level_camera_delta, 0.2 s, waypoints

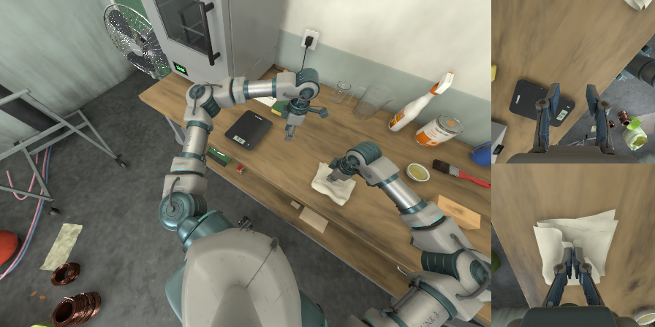R 356 638 259, 4 100 7, 56 -8 82, 3. L 171 531 411, -1 100 -1, -14 -1 -99, 44. Base. Camera 1588, 0 89 46, 100 0 0

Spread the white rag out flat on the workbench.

R497481475512497500502 L541511484501515499500
